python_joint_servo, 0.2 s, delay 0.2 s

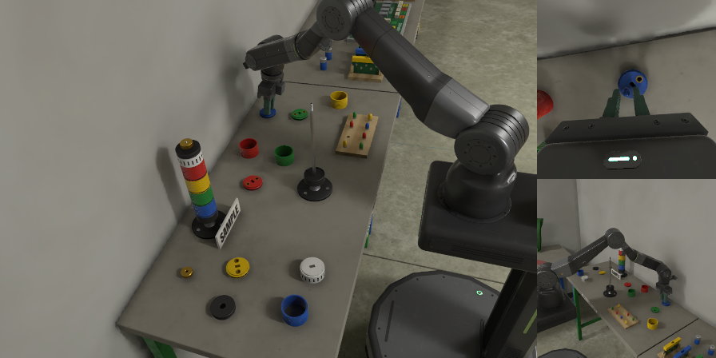R joints 22 69 47 4 55 -20, 711 -315 36, 17 0 -99, -6 -100 -1, 22. Torso joints 520. Base. Camera 200 856 911, 31 -66 -69, -94 -34 -10
arm.servo_j([0.379, 1.198, 0.819, 0.072, 0.962, -0.354])
arm.gripper.move(0.022)
torso.move(0.520)
base.move(0.000, 0.000, 0.000)

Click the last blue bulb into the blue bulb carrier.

arm.servo_j([0.379, 1.183, 0.822, 0.071, 0.974, -0.353])
arm.gripper.move(0.025)
